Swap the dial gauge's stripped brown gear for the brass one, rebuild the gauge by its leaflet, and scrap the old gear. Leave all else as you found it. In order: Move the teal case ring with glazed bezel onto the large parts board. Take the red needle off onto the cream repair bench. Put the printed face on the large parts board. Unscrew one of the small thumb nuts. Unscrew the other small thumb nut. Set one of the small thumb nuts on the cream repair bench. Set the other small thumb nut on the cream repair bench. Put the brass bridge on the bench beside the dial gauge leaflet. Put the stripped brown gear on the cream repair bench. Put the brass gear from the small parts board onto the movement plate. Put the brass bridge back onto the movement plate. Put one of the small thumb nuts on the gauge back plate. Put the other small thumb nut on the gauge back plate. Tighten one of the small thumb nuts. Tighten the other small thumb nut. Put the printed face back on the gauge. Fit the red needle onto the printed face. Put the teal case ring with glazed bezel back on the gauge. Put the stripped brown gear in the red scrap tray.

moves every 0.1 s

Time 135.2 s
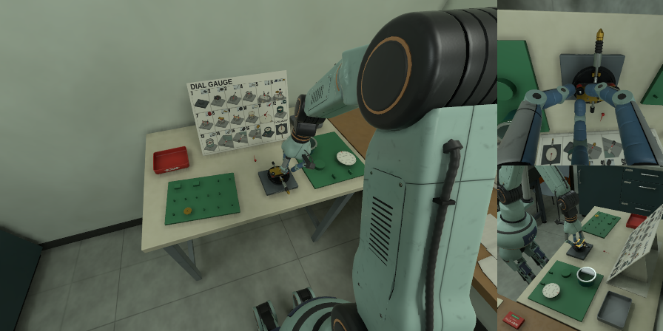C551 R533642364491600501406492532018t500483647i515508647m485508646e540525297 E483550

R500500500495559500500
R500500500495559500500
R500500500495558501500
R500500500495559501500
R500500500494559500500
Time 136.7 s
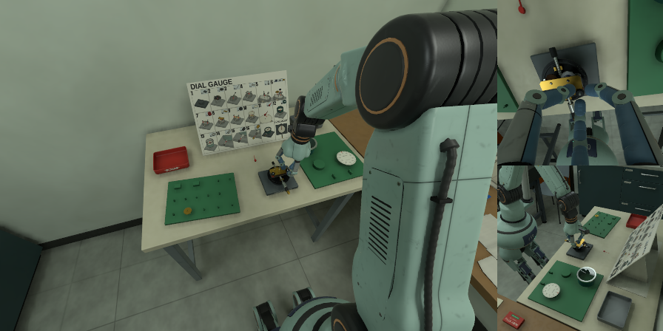C551 R533644365492600500585507448016t500484647i514508647m486508647e540525298 E483550

R500501500495554500500t500505500i495497500m504498500
R500500500497535500500t500501500i495498500m504497500
Rt500502499i498500499m501499499
R500500499500502500500t500505498i494497497m505496497
Rt500506497i493497496m506496496
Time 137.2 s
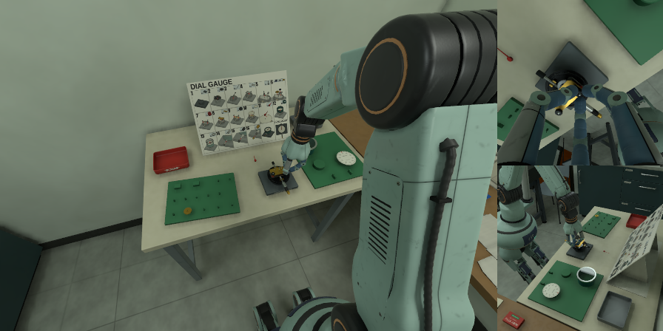C551 R533644365492600500547504412008t500488647i511505647m489507647e540525298 E483550

R500501500i493497496
hold
R500501500501484500500
R500501500503460500500
R500501500505446500500
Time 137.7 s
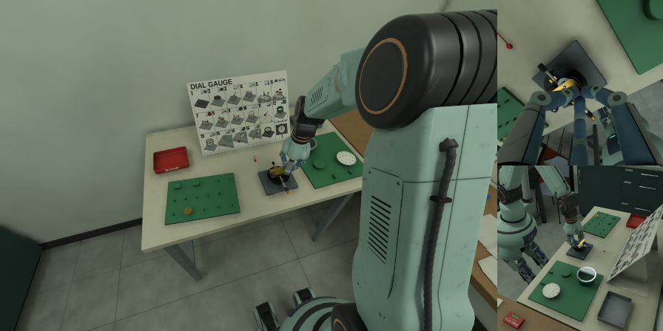C551 R533644365491600500569506428006t500489646i509505646m489505646e540525298 E483550

R500501500506441500500
R500501500505440500500
R500501500505440500500i496498498m506498497
R500501500505440500500
R500501500505440500500
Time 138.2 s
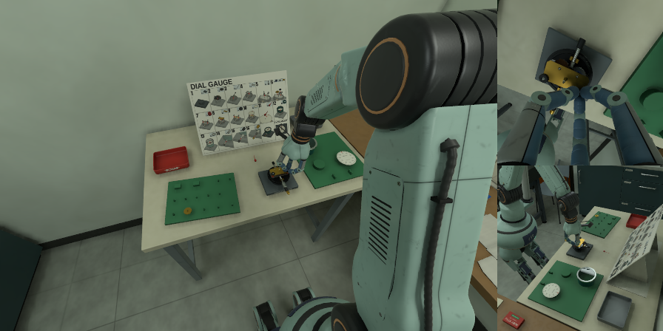C551 R533643365491600500595508530004t500490646i508504645m490505645e540525298 E483550

R500501500505440499500
R501501500505441499500
R501502500505441500500
R501502500505440500500
R500502500505440500500
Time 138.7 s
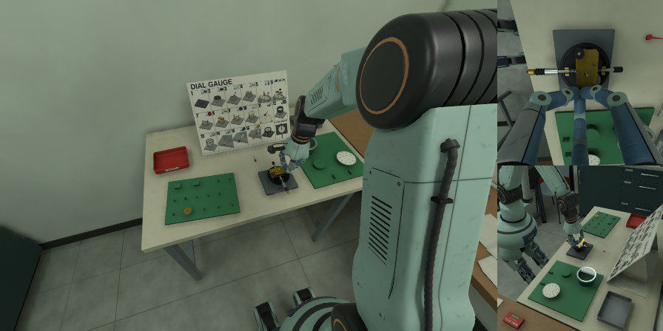C551 R533643365491600501514501599002t500491645i508504645m492504644e540525298 E483550

R500502500505441500500
R500502500505441500500
R500502500505441500500
R500502500505440499500
R500503500506440499500
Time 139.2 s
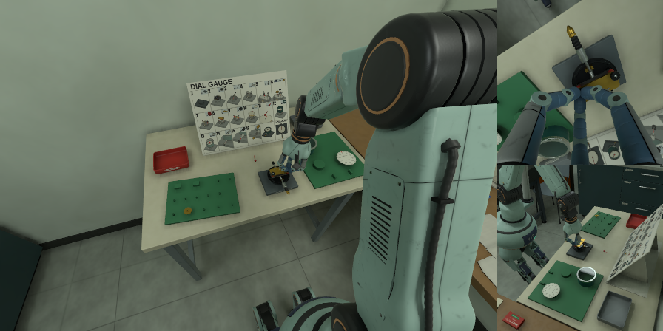C551 R533643364491600500418493557002t500492645i507505645m492504644e540525298 E483550

R500503500505440500500
R500502500505440500500
R500502501505440499500
R500502500505441499500
R500503500505440500500
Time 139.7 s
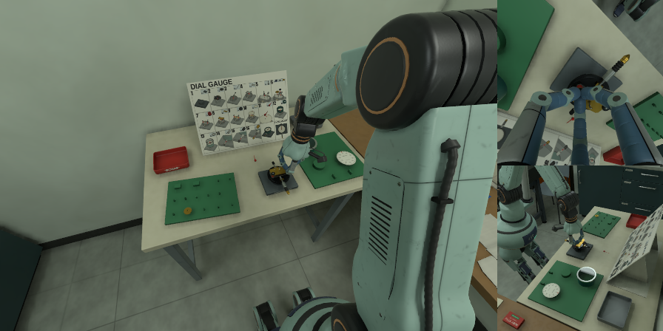C551 R533643365492600500413493450002t500492645i507505645m492504645e540525298 E483550

R500503501505441500500
R500502501503471500500t500501500i498498499m502499499
R500500500499519500500t500496501i502500501m498501501
R500499500496549500500t500492502i506502502m495503502
R500499501495559500500t500492502i507503502m494504502
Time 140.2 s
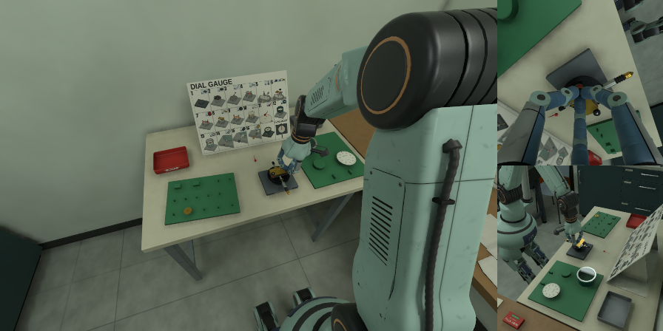C551 R533643364491600500420493440006t500488646i509505645m490505645e540525297 E483550

R500498501495558500500t500495501i507504501m495503501
R500498500495559501500i504502500
R500499500495558501500i501501500
R500500500495560500500
R500500500495558500500
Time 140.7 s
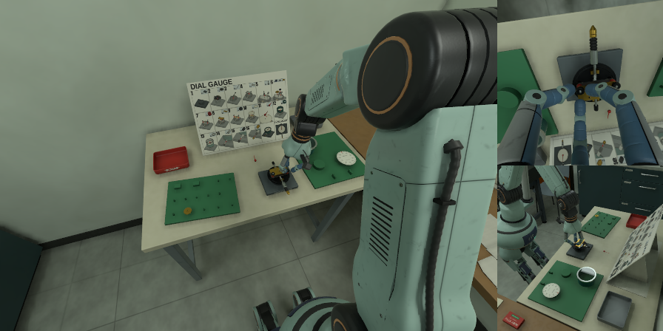C551 R533642365491600501411492545018t500483647i515509646m485508646e540525297 E483550

R500500500495559501500
R500500500495559501500
R500500500494559500500
R500500500494560500500
R500500500495559500500
